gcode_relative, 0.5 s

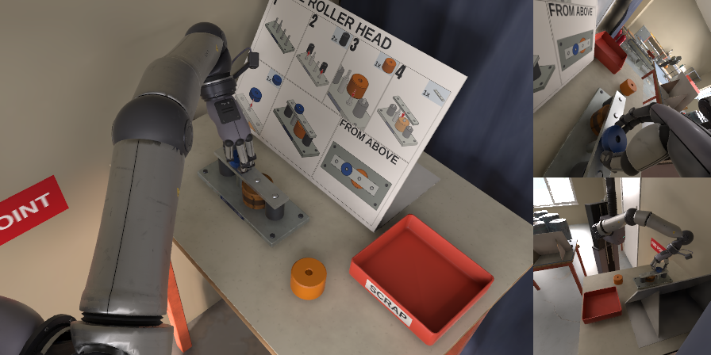R 540 -129 85, 0 0 -100, -76 -65 0, 35, tips 13 15 104, 20 63 106, 5 63 105, -8 34 55. Base. Camera -60 -356 747, 64 19 -75, 28 -96 0

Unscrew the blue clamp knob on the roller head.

G91 G1 X-0.4 Y-1.0 Z0.3 A0.2 B0.0 C44.8 S17.0
M100 (thumb) 0.6 14.3 -3.3
M100 (index) -0.8 -7.0 -1.8
M100 (middle) -0.1 -5.5 -2.1
M100 (ring) 0.0 0.1 -1.9
